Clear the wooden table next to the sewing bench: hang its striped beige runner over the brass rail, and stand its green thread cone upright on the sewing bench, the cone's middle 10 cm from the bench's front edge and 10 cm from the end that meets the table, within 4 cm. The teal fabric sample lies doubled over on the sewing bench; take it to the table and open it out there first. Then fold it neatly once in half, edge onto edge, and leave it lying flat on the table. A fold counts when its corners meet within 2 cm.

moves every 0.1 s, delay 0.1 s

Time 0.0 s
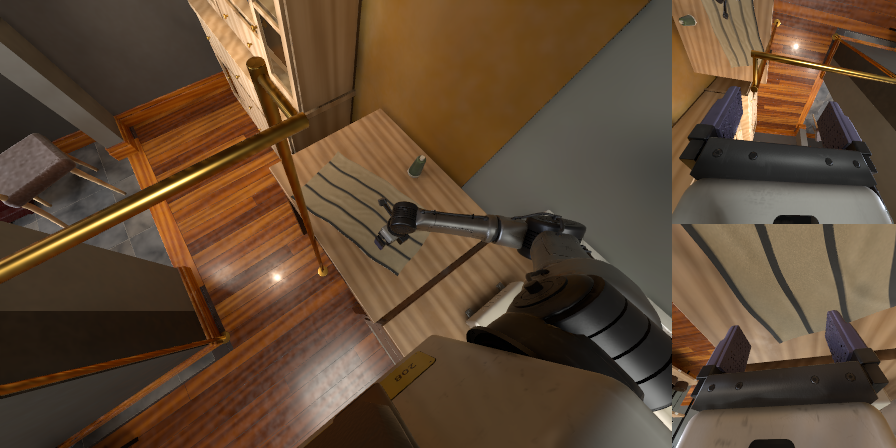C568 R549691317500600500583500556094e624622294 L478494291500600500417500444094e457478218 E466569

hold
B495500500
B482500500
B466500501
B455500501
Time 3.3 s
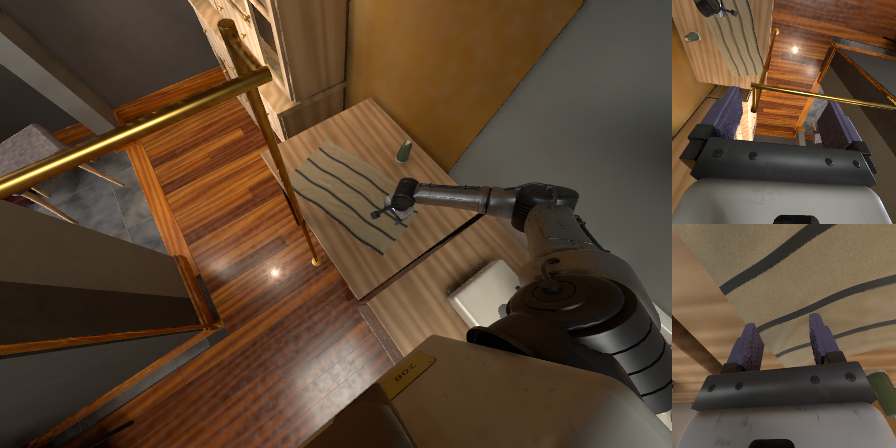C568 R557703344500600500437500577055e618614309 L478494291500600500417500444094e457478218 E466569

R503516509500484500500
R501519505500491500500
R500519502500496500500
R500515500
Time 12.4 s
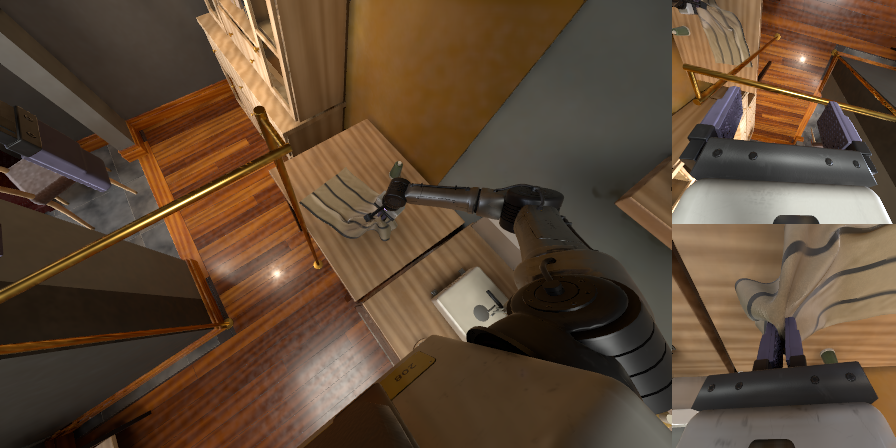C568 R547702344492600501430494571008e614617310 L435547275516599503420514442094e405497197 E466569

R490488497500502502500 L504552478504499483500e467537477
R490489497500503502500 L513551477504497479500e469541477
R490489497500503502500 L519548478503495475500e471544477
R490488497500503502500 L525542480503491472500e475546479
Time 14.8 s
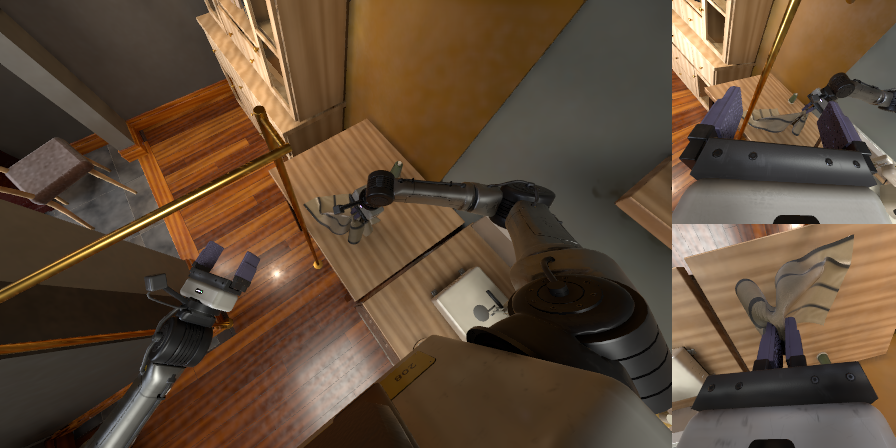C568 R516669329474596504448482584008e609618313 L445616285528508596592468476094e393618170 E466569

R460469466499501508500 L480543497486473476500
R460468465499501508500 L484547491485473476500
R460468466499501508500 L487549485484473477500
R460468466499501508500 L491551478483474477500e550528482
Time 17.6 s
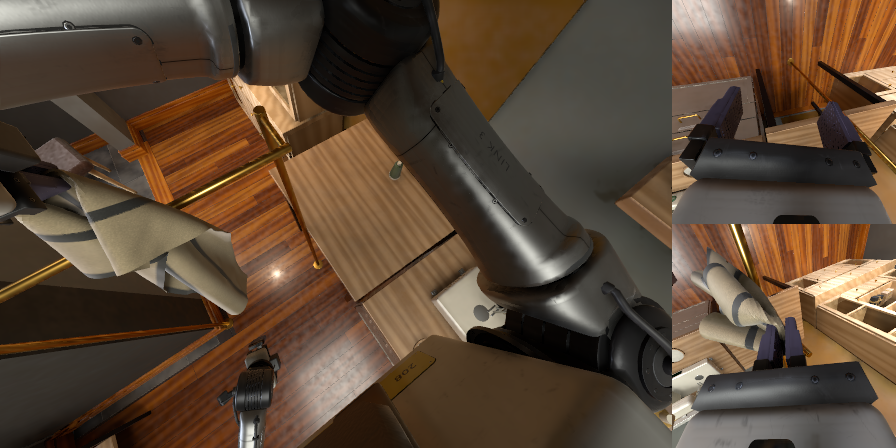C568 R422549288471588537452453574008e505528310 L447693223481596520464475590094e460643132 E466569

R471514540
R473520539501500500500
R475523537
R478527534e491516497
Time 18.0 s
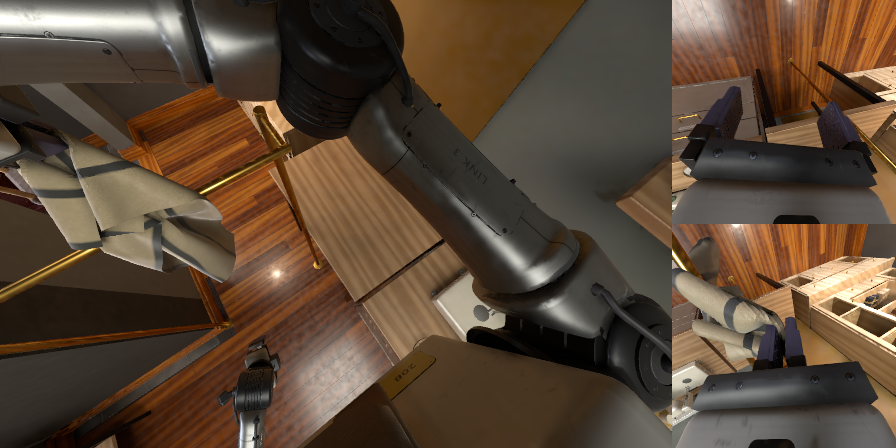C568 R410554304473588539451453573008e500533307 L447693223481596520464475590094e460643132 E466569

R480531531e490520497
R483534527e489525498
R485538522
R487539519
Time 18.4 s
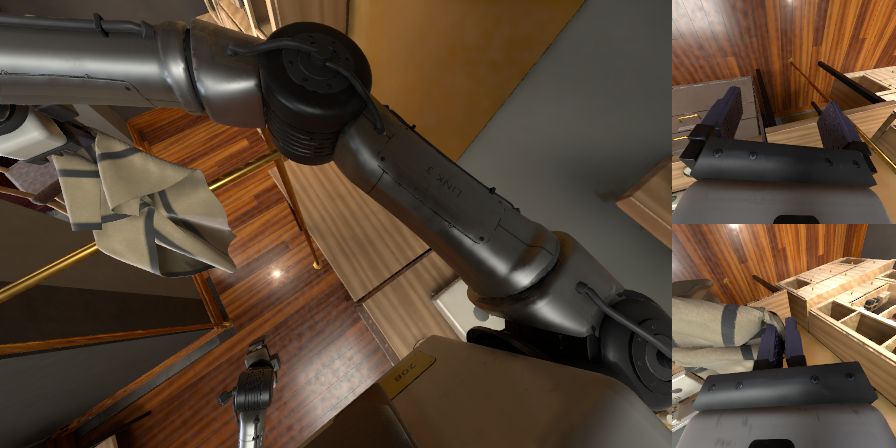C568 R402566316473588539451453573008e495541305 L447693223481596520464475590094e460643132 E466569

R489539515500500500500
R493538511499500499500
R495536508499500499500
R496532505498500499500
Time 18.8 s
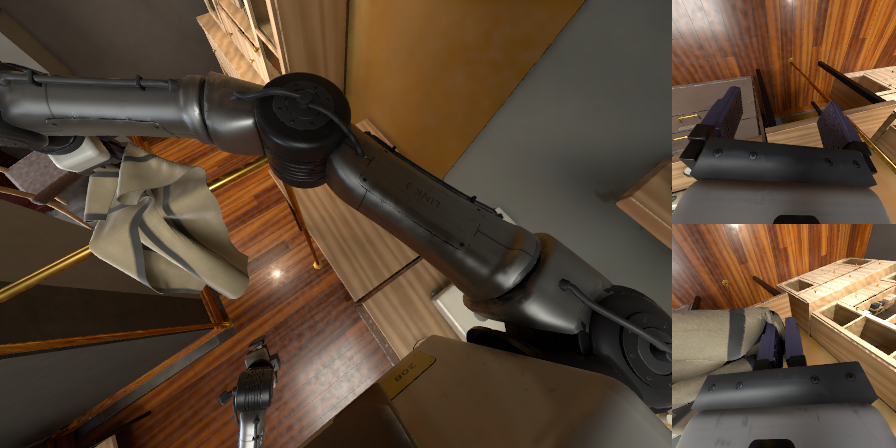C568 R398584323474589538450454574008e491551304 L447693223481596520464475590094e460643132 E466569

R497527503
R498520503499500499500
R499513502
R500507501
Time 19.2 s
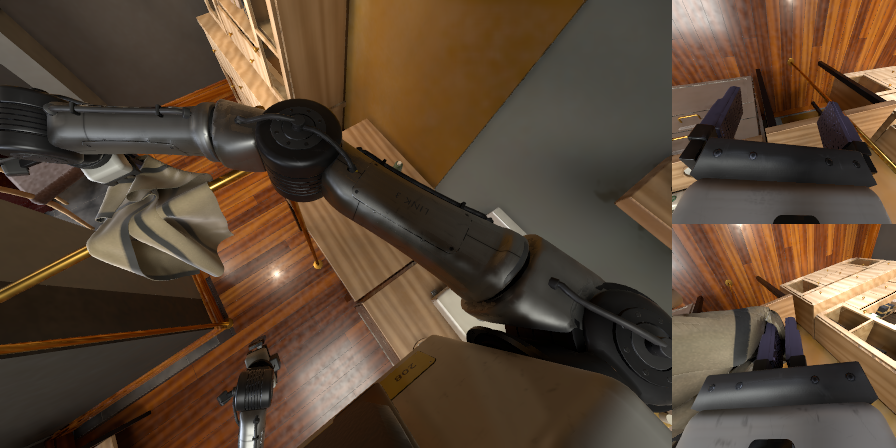C568 R396595324475590536450456575008e489558302 L447693223481596520464475590094e460643132 E466569

R500503500
hold
hold
hold
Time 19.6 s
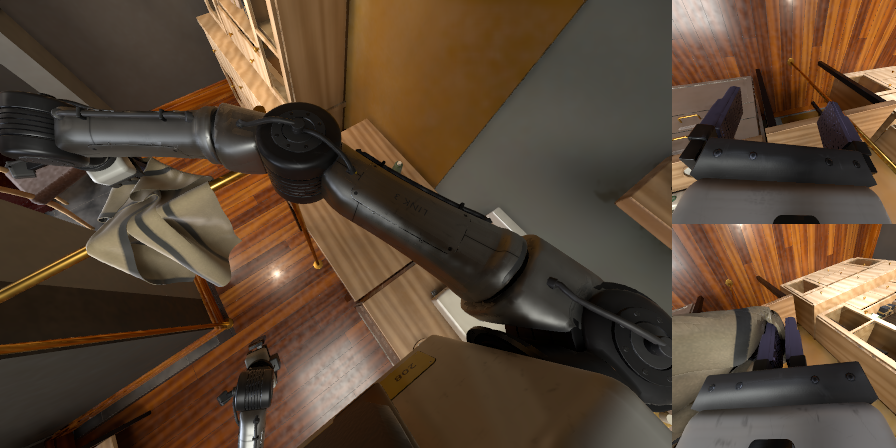C568 R396596324475590536450456575008e489559302 L447693223481596520464475590094e460643132 E466569

hold
hold
hold
hold
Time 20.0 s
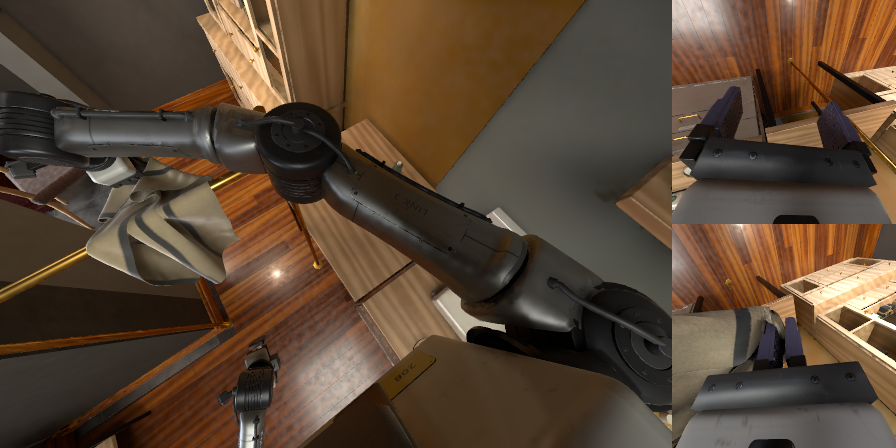C568 R396596324475590536450456575008e489559302 L447693223481596520464475590094e460643132 E466569

hold
hold
hold
hold
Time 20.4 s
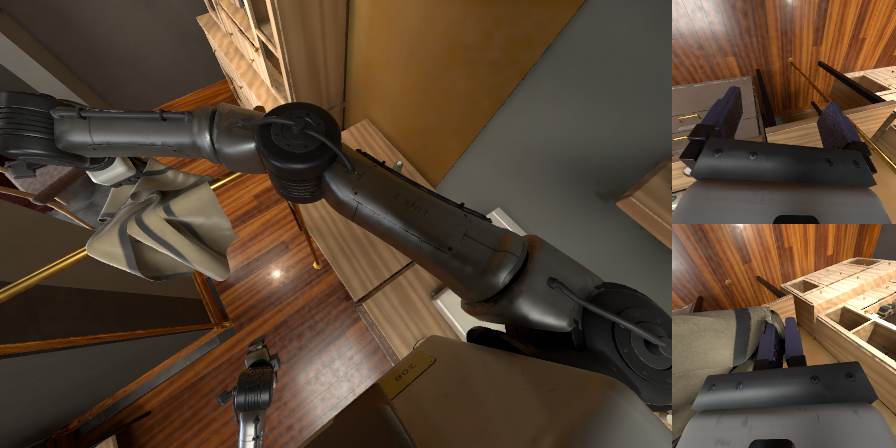C568 R396596324475590536450456575008e489559302 L447693223481596520464475590094e460643132 E466569

hold
hold
hold
hold
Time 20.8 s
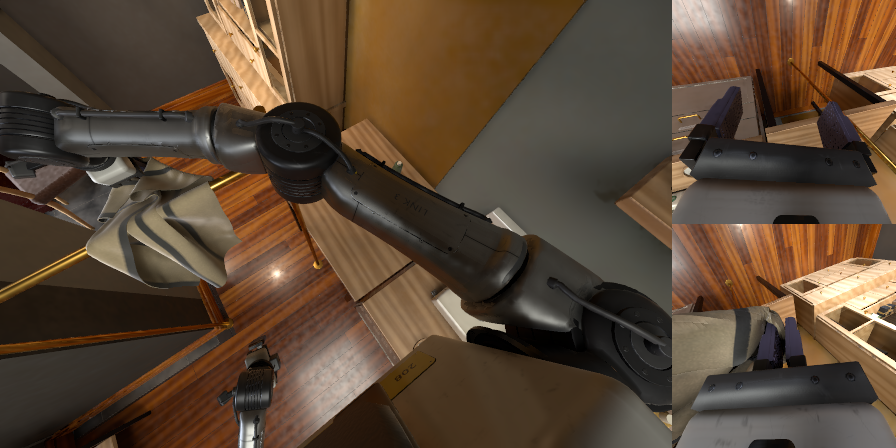C568 R396596324475590536450456575008e489559302 L447693223481596520464475590094e460643132 E466569

hold
hold
hold
hold
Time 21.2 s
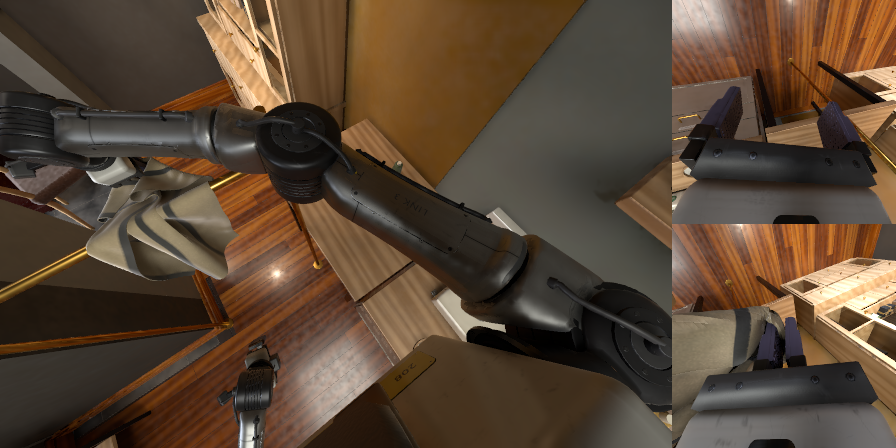C568 R396596324475590536450456575008e489559302 L447693223481596520464475590094e460643132 E466569

hold
hold
hold
hold
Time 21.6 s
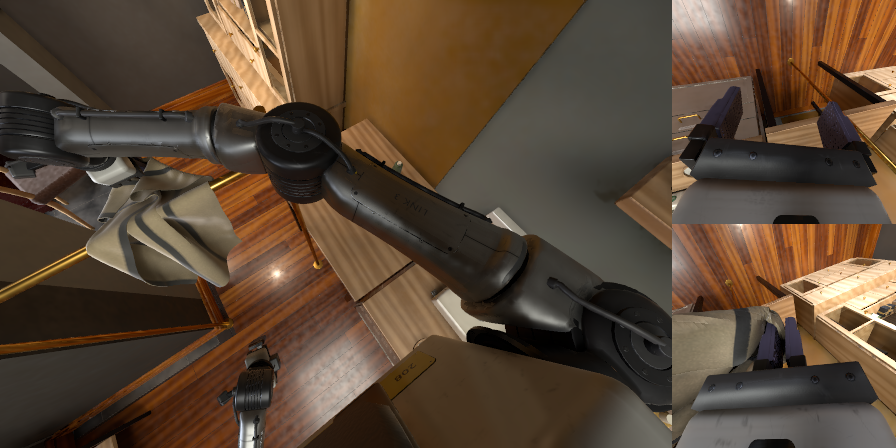C568 R396596324475590536450456575008e489559302 L447693223481596520464475590094e460643132 E466569

hold
hold
hold
hold
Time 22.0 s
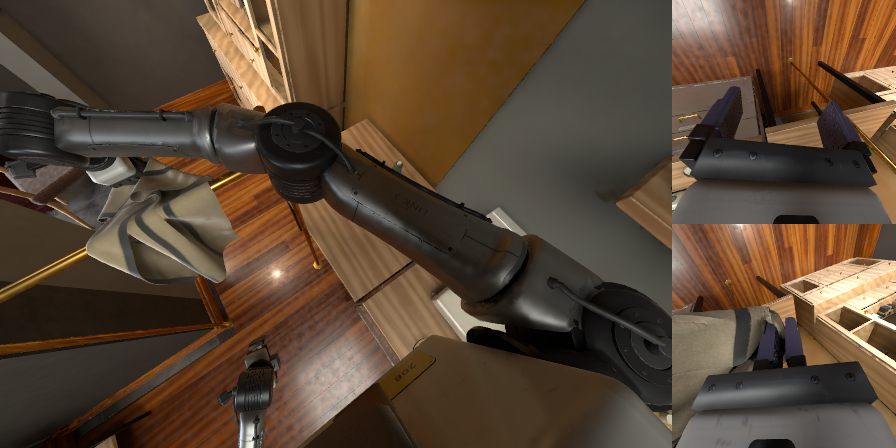C568 R396596324475590536450456575008e489559302 L447693223481596520464475590094e460643132 E466569

hold
hold
hold
hold
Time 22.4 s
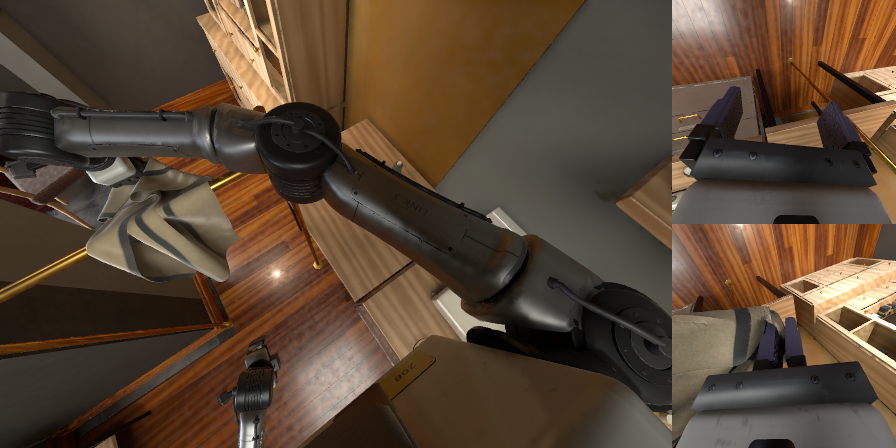C568 R396596324475590536450456575008e489559302 L447693223481596520464475590094e460643132 E466569

hold
hold
hold
hold
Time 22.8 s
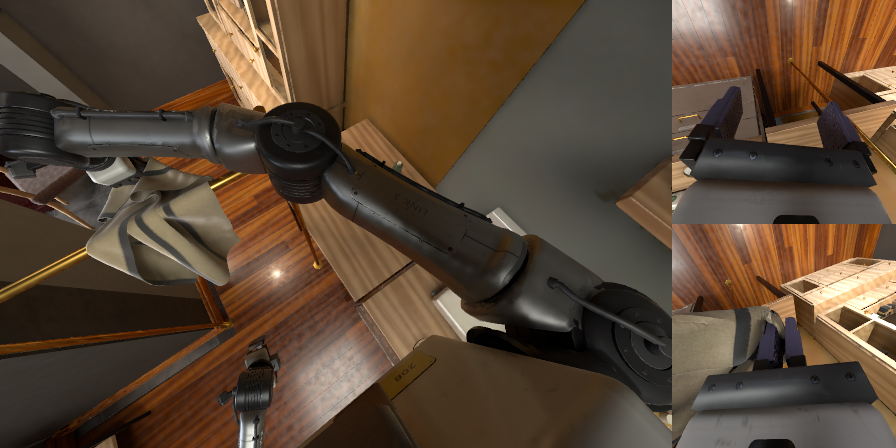C568 R396596324475590536450456575008e489559302 L447693223481596520464475590094e460643132 E466569

hold
hold
hold
hold
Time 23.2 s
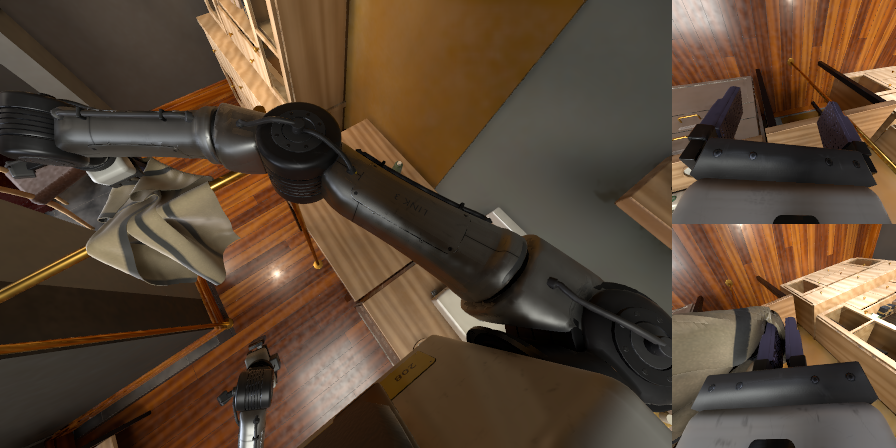C568 R396596324475590536450456575008e489559302 L447693223481596520464475590094e460643132 E466569

hold
hold
hold
hold
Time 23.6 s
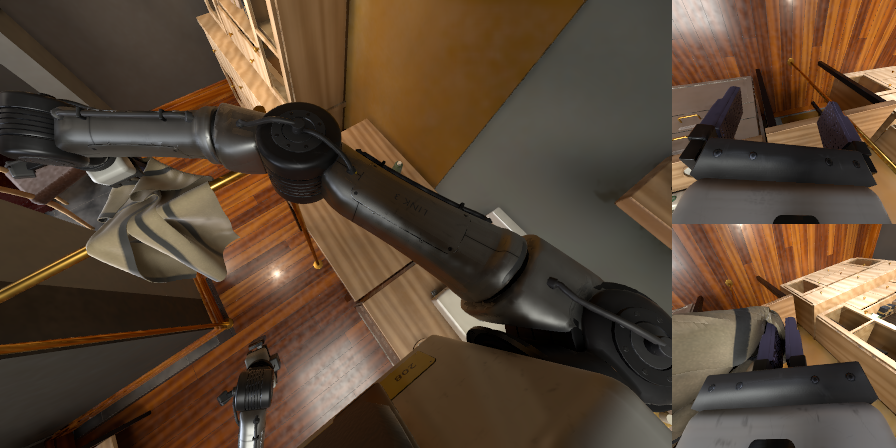C568 R396596324475590536450456575008e489559302 L447693223481596520464475590094e460643132 E466569

hold
hold
hold
hold
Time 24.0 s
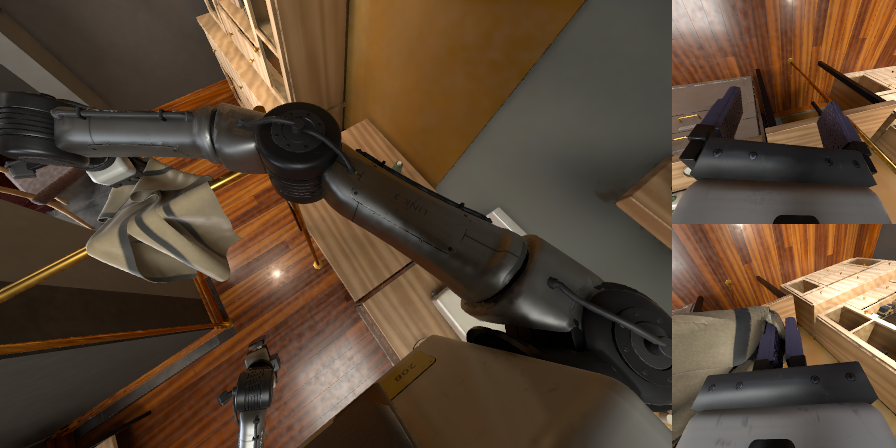C568 R396596324475590536450456575008e489559302 L447693223481596520464475590094e460643132 E466569

hold
hold
hold
R500500500500500500532
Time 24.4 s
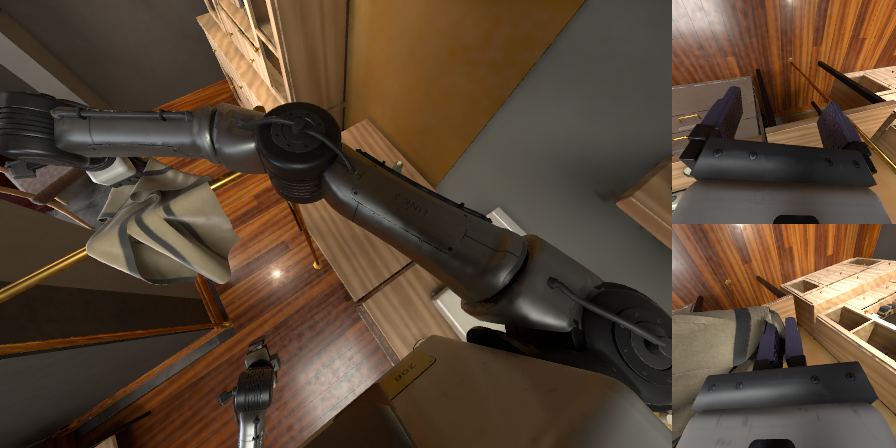C568 R396596324475590536450456575008e489559302 L447693223481596520464475590094e460643132 E466569

hold
hold
hold
hold
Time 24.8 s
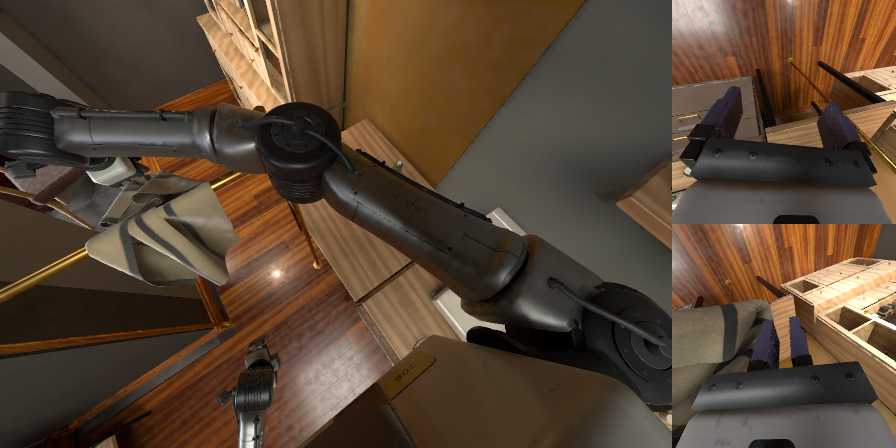C568 R396596324475590536450456575021e489559302 L447693223481596520464475590094e460643132 E466569

hold
hold
hold
hold
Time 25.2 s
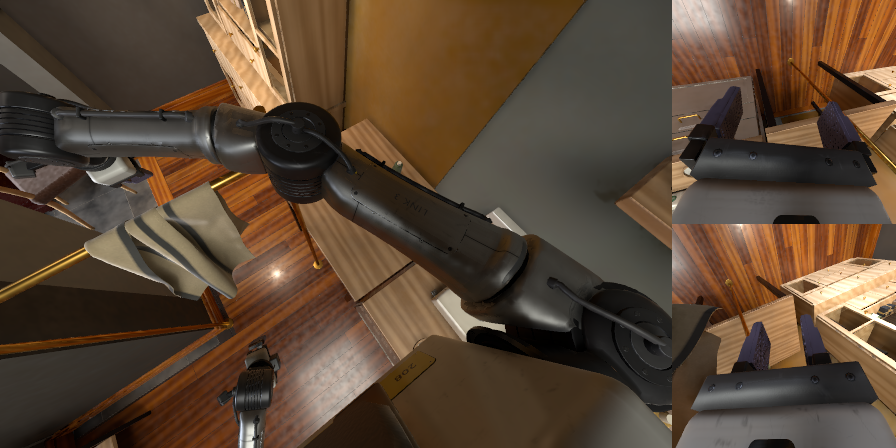C568 R396596324475590536450456575040e489559302 L447693223481596520464475590094e460643132 E466569

hold
hold
hold
hold
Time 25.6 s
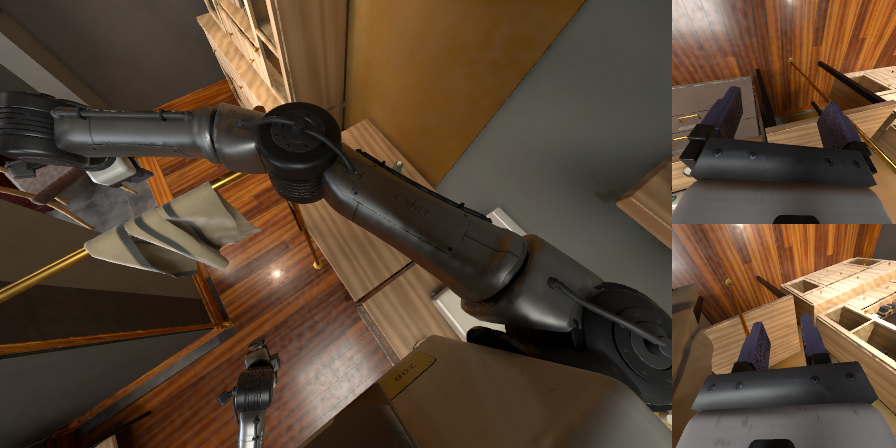C568 R396596324475590536450456575040e489559302 L447693223481596520464475590094e460643132 E466569

hold
R500495499
R501488499
R501479498
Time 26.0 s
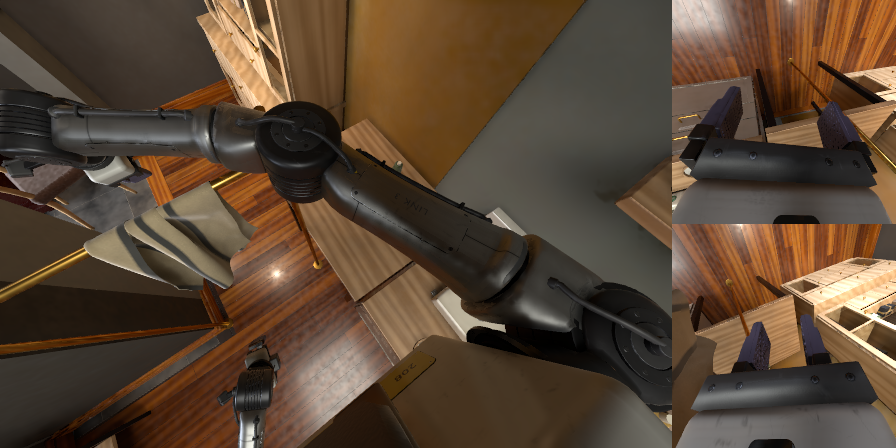C568 R396595324475590536450456575040e489559302 L447693223481596520464475590094e460643132 E466569

R503471496e502481500
R506463491e506476503
R511459487
R515459481
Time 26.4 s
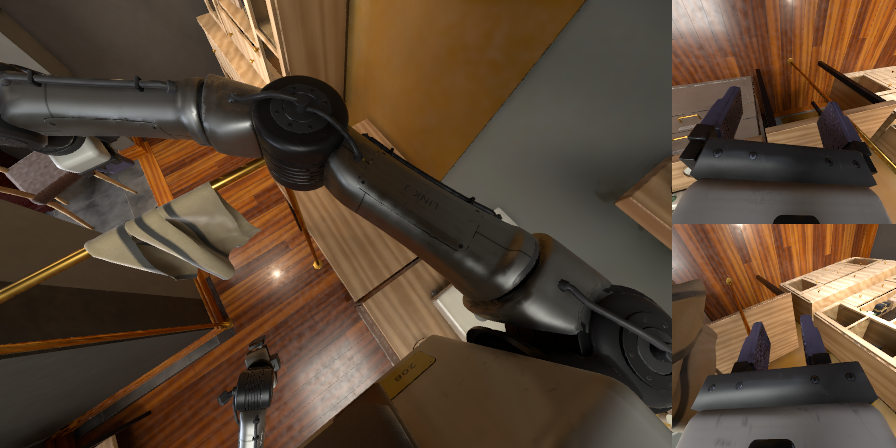C568 R398581321475590536450456574040e490552303 L447693223481596520464475590094e460643132 E466569

R520462475
R525466471
R528470469e517479512
R532475469499500499500e517481512
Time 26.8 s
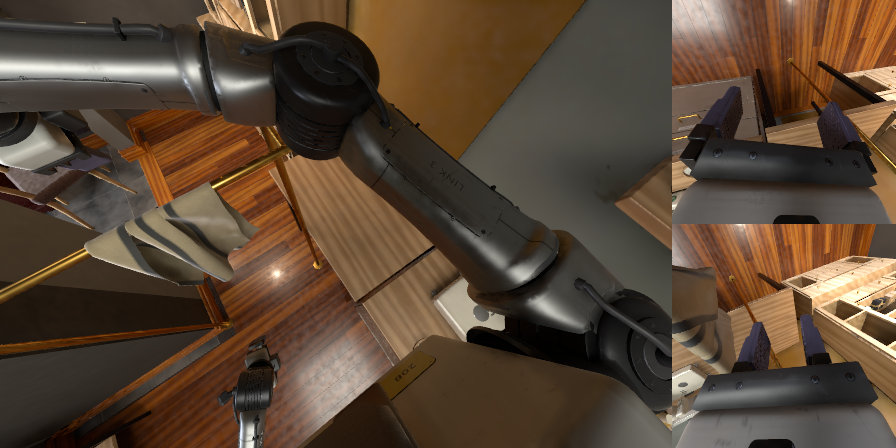C568 R408565310475590536450456574040e497542308 L447693223481596520464475590094e460643132 E466569

R536481471498501499500e518487514
R540489474497501499500e521491517
R544495476497501498500e526488518
R548499478497502498500e530483517
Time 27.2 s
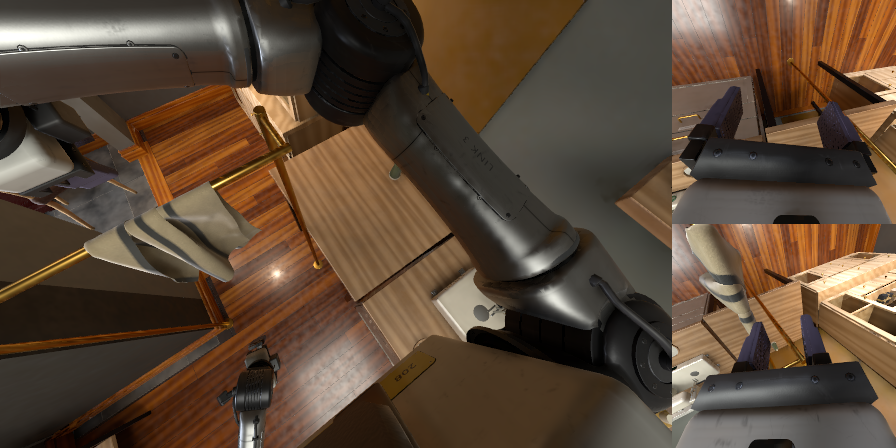C568 R424557298476591534450458576040e506536315 L447693223481596520464475590094e460643132 E466569

R550502480497502498500e533478515
R551505481496502498500e532484515
R550506481495502498500e528494515
R546512485495502499500
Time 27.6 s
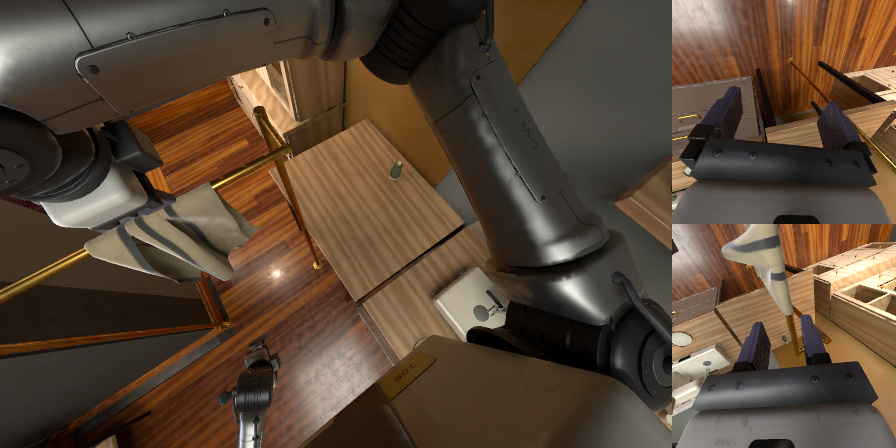C568 R443558290478592532451461578040e519528322 L447693223481596520464475590094e460643132 E466569

R540518490495501499500
R534527496495500500500
R528536501495499501500
R523544506494498502500
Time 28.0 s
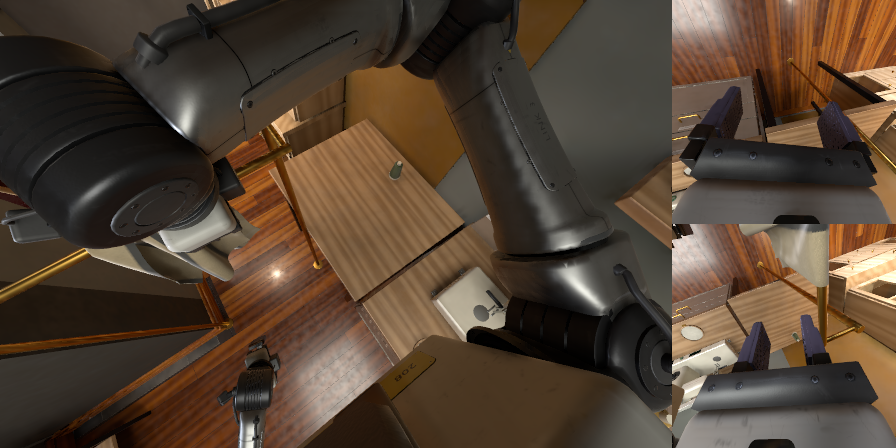C568 R462567286478594525452467581040e530532329 L447693223481596520464475590094e460643132 E466569

R520547510494498502500
R519549511494498503500
R518549511494497503500
R518549511494497503500e531545512
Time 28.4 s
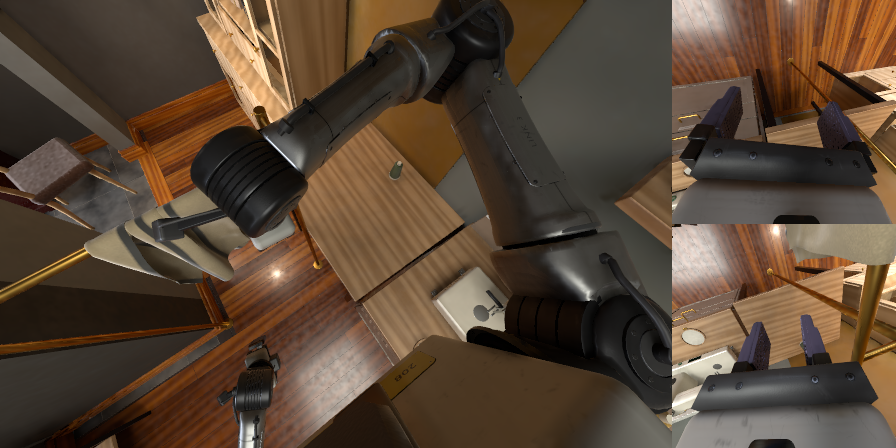C568 R471588290473595516451472583040e541548338 L447693223481596520464475590094e460643132 E466569

R518548512494498503500
R519549512494498503500
R519548512495497503500
R521545513496497501500
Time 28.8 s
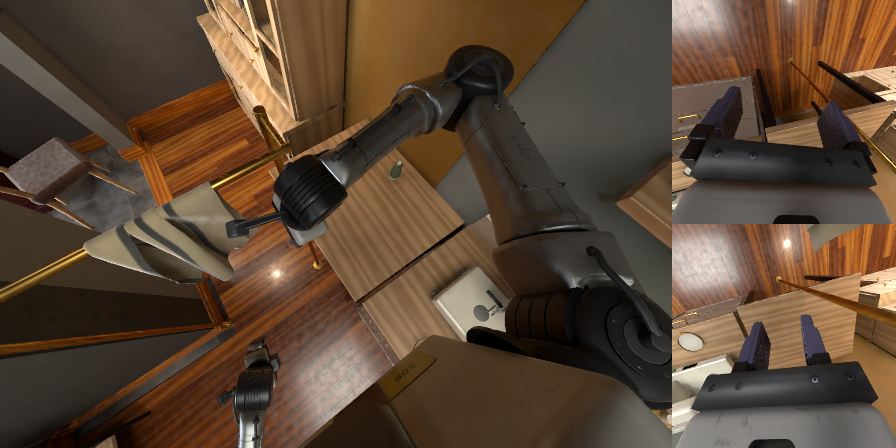C568 R479609295468595506449477583040e556566342 L447693223481596520464475590094e460643132 E466569

R524541516497498498500
R529538521500498495500
R533534524502497492500
R536530527504496490500
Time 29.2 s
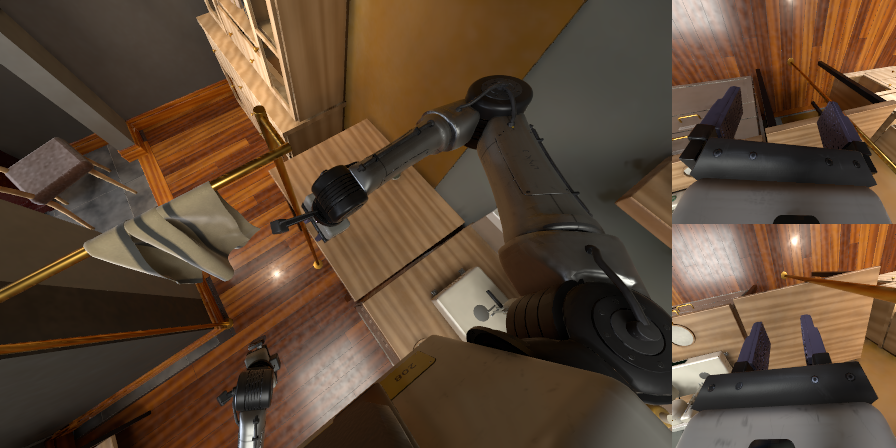C568 R491627303472596503445481581040e573577341 L447693223481596520464475590094e460643132 E466569

R537528529505496488500e529499496
R538527529506497488500e525498495
R539526530506497487500e524498495
R540526530506497487500e522500494
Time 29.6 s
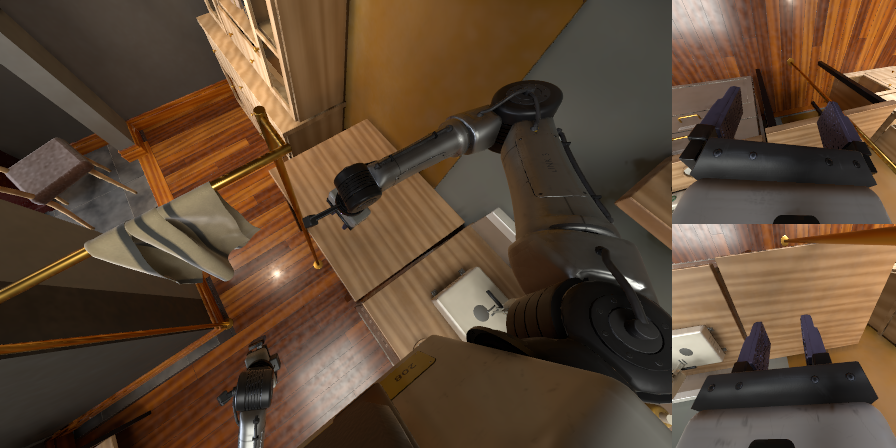C568 R507640315489599509437486577040e586578339 L447693223481596520464475590094e460643132 E466569

R539526530506497487500e520499495
R539526529506497487500e518502494
R539525530506497487500e517503494
R539526530506496488500e513503494
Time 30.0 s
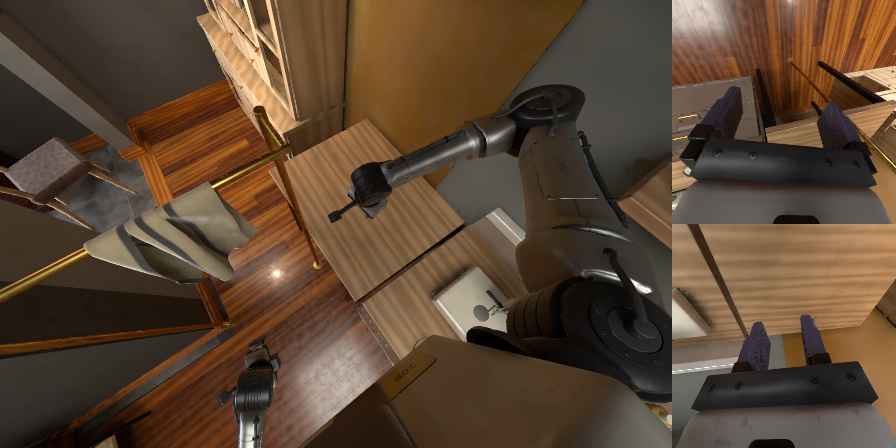C568 R524651329508598518431492572040e595579337 L447693223481596520464475590094e460643132 E466569

R539526529506496488504
R538527528507495489500
R538528527507494490511
R538529524507492492500
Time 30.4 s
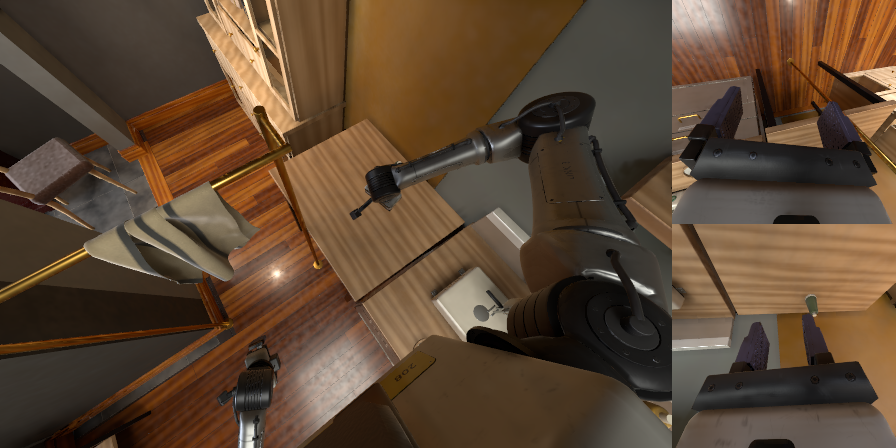C568 R539662340521594527426497568043e601580334 L447693223481596520464475590094e460643132 E466569

R538531523507490494509
R538532521507489495500
R537532520507488496509e512504493
R537532519507487497500
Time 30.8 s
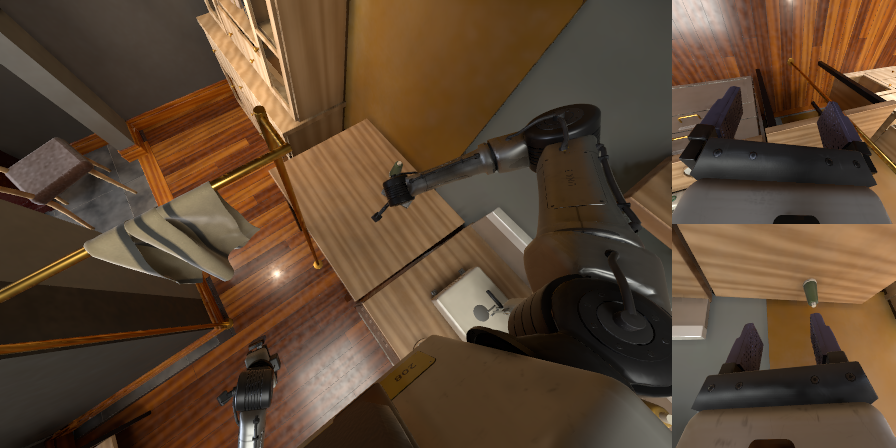C568 R558677351526587541416499555064e608583331 L447693223481596520464475590094e460643132 E466569

R537532519507488497509
R537532518507488497500
R534531518507488497506
R529527516506490497500e506514492
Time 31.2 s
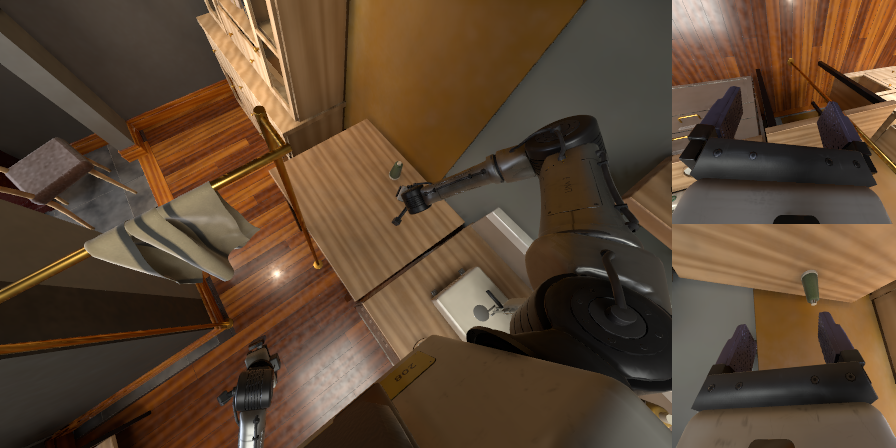C568 R574691360521581554407499538081e612587328 L447693223481596520464475590094e460643132 E466569

R523521513505492498500e504514493
R516514508503495499500e503509495
R509509505502497499500
R504504502
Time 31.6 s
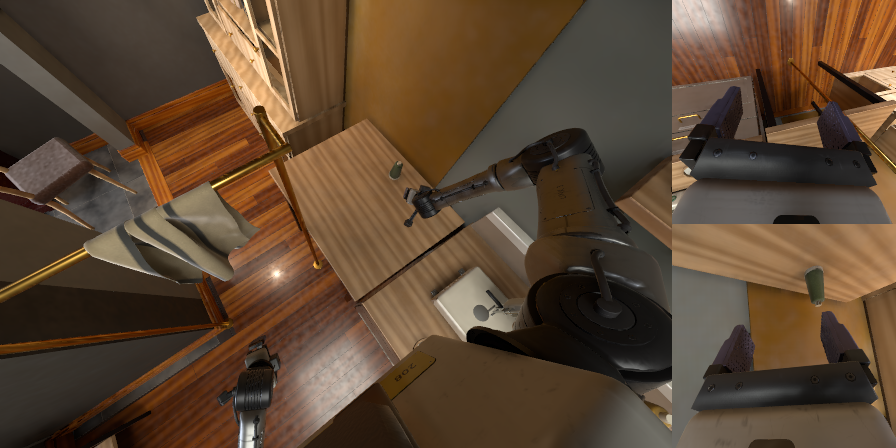C568 R584699365518577561404500528083e614592325 L447693223481596520464475590094e460643132 E466569

R501501500500499500503
R500500500
hold
hold
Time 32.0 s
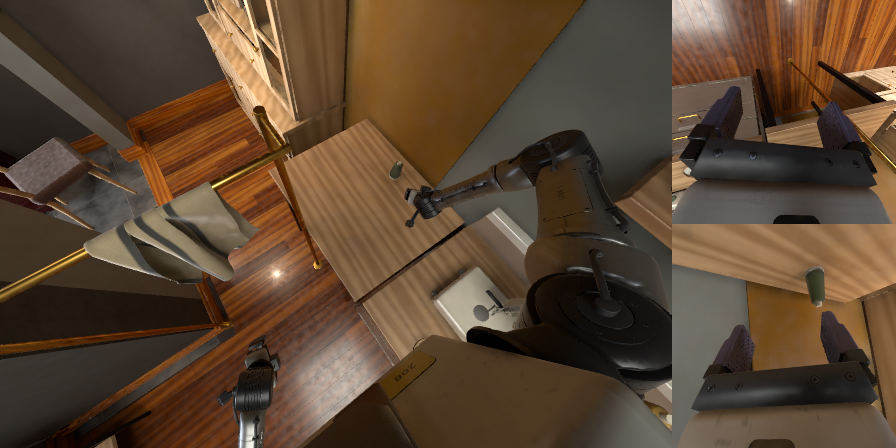C568 R584700365517577562404501526083e614593325 L447693223481596520464475590094e460643132 E466569

hold
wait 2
B503500500
B514500500
B528500500
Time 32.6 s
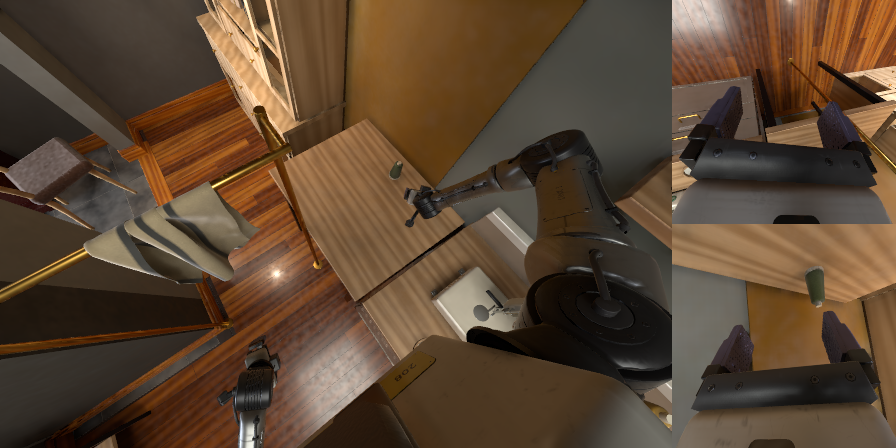C568 R584700365518577561404501527086e613593325 L447693223481596519464475590094e460643132 E466569

B541500499
B551500499
B557500499
B559500499
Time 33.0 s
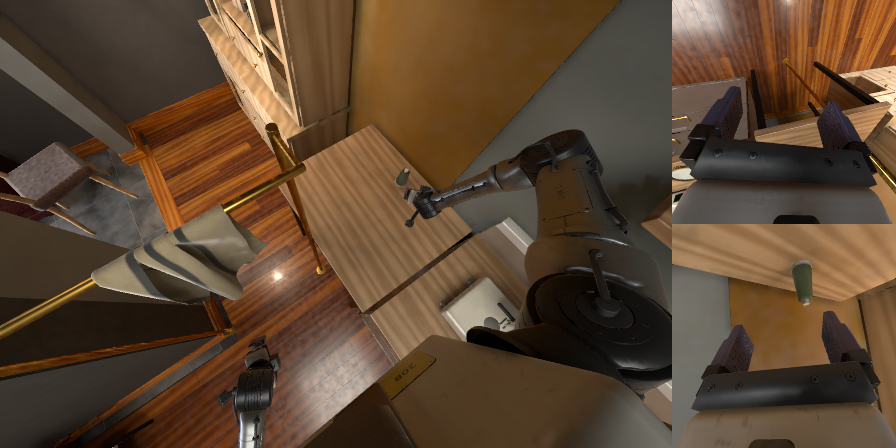C569 R584700365517577562404501526086e614593325 L447693223481596520464475590094e460642132 E466569

B557500499
B550500500
B541500500
B528500500
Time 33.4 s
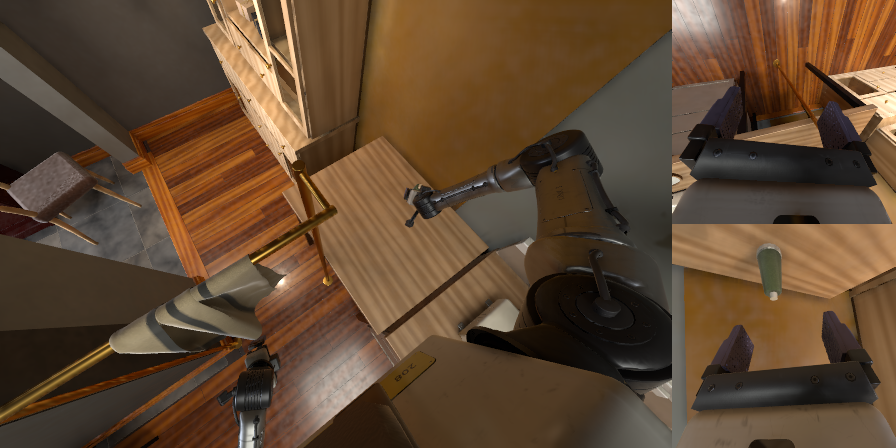C568 R584700365517577562404500527086e614593324 L447693223481596520464475590094e460643132 E466569

B513500499
hold
hold
hold
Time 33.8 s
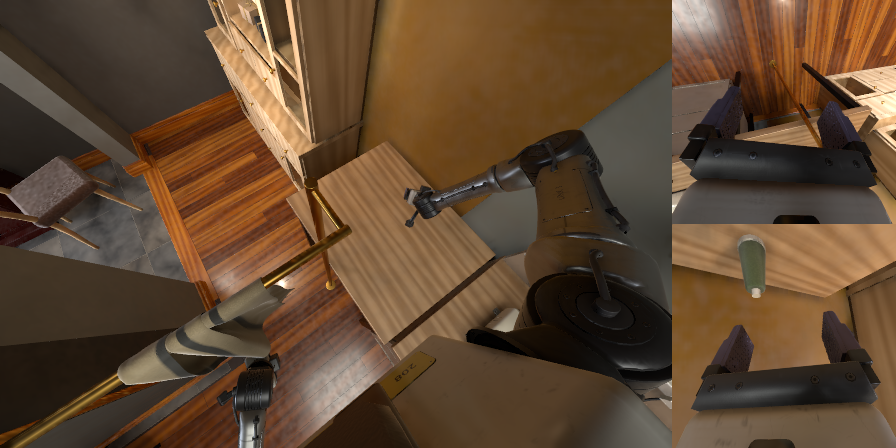C568 R584700365518577561404501527086e614593325 L447693223481596519464475590094e460643132 E466569

hold
hold
R504504501
R510509503
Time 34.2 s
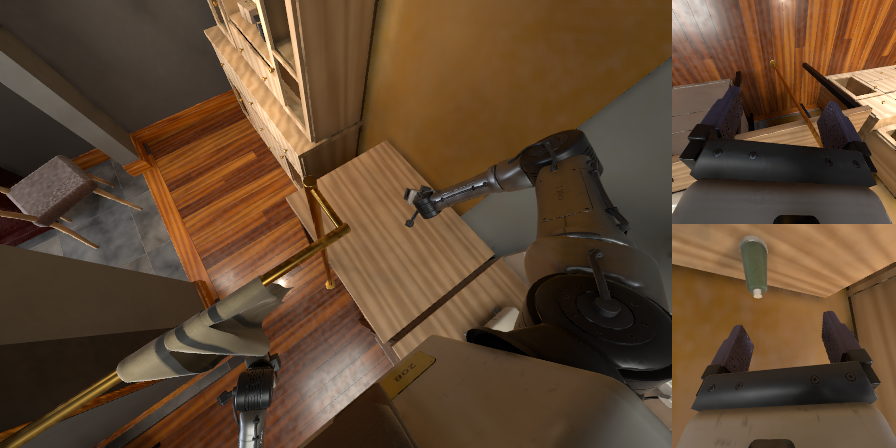C568 R584700365517577562404501527086e614593325 L447693223481596520464475590094e460643132 E466569

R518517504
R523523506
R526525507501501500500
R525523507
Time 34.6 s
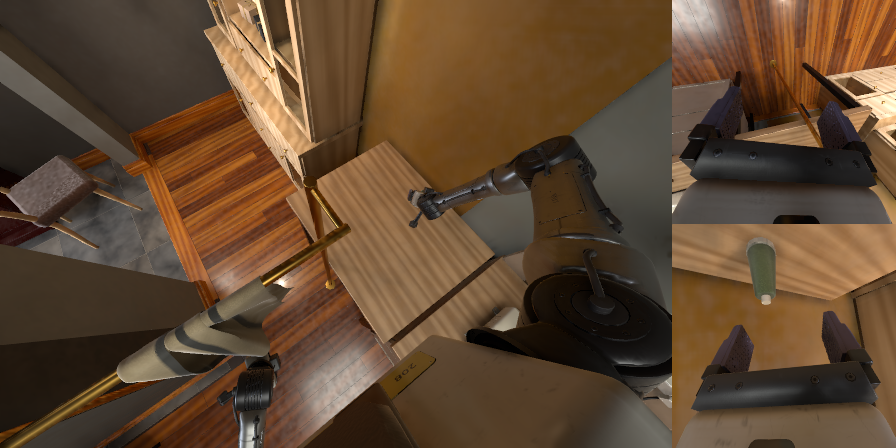C568 R591707367518577562404501527086e613597324 L447693223481596520464475590094e460643132 E466569

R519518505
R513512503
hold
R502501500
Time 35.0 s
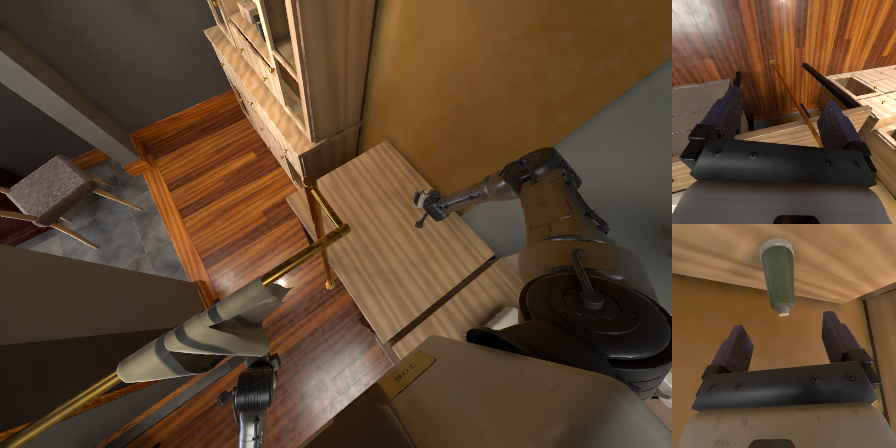C568 R599714369518576562404500527086e611603322 L447693223481596520464475590094e460643132 E466569

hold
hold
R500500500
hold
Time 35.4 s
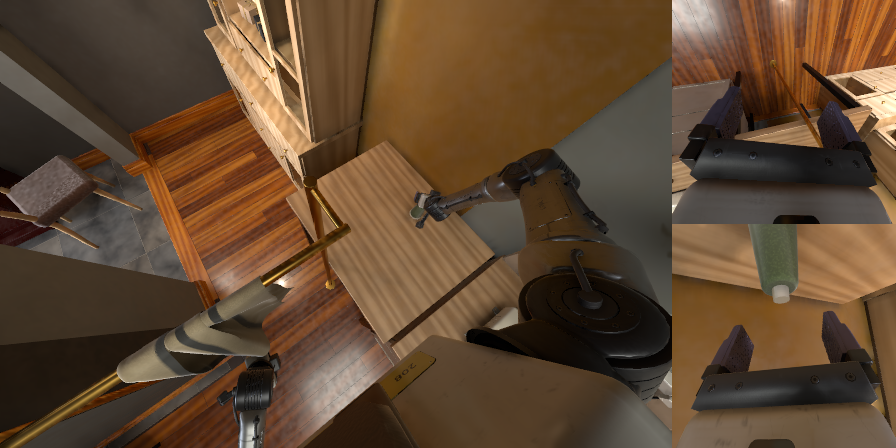C568 R600715369518576562404500527086e611603322 L447693223481596520464475590094e460643132 E466569

hold
R499504498
R498509495
R497516492
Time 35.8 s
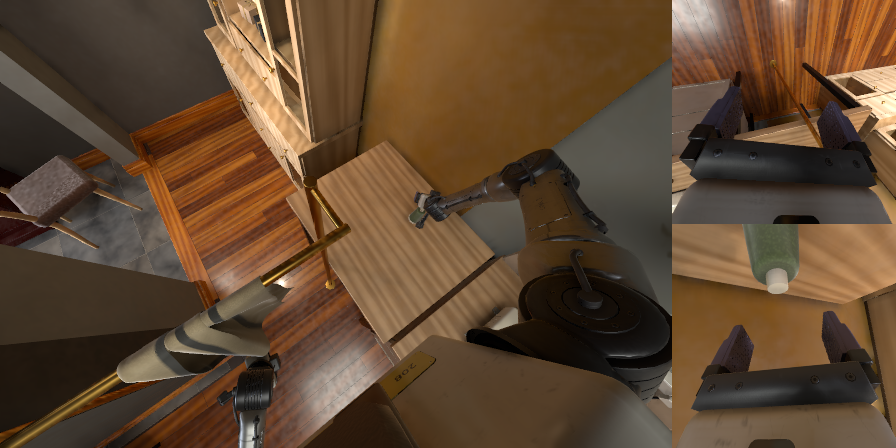C568 R600716369518576562404500527086e611603322 L447693223481596520464475590094e460643132 E466569

R496522489500500501497
R496524489
R497524492
R498523496
